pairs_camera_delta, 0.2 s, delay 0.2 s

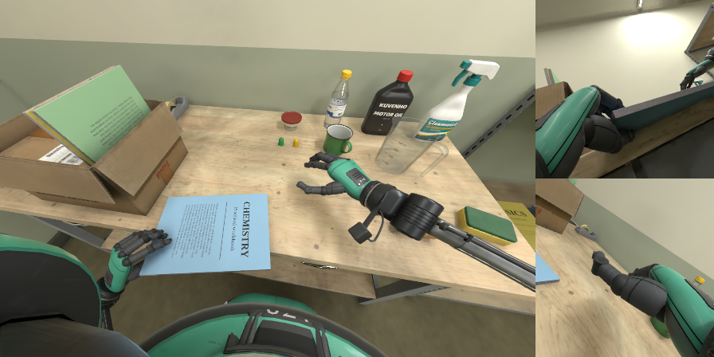R 136 8 487, -32 16 93, -42 -91 2, 19, tips 92 66 76, 21 100 126, 4 100 125, -12 100 122, -29 98 105. L -259 161 451, 67 -42 61, -13 74 66, 4, tips 16 -37 124, 24 -55 125, 4 -56 125, -13 -56 122, -28 -53 109. Camera 453, -1 -64 -77

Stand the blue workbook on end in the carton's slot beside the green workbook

R: position x=+0 y=+0 z=+0 grip=-1 thumb thumb_x=+0 thumb_y=+1 thumb_z=+0 index index_x=+0 index_y=+0 index_z=+0 ring ring_x=+0 ring_y=+0 ring_z=+0 little little_x=+1 little_y=+1 little_z=-1 | L: position x=-1 y=-9 z=-8 rotation rx=+0.5 ry=-1.5 rz=+1.9 grip=-4 thumb thumb_x=+4 thumb_y=-33 thumb_z=-17 index index_x=-4 index_y=+19 index_z=-8 middle middle_x=+0 middle_y=+9 middle_z=-5 ring ring_x=+1 ring_y=+5 ring_z=-2 little little_x=+0 little_y=+0 little_z=+0
